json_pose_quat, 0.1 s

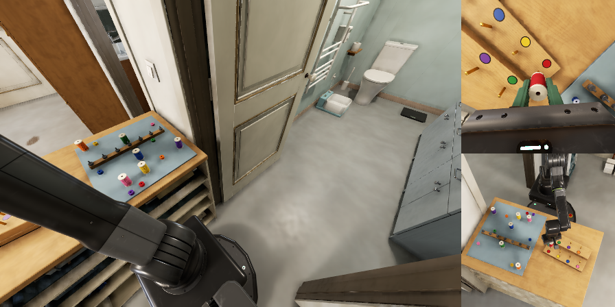R 571 215 94, 0 -1 -100, 67 -74 1, 29. Base. Head -45 48. Camera -113 -55 576, 47 -47 -74, -71 -71 0
{"arm": {"position": [0.571, 0.215, 0.094], "rotation": [0.004, 0.933, 0.360, 0.000], "gripper": 0.029}, "base": [0.000, 0.000, 0.000], "head": [-0.787, 0.839]}

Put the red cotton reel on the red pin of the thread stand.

{"arm": {"position": [0.572, 0.215, 0.092], "gripper": 0.019}}
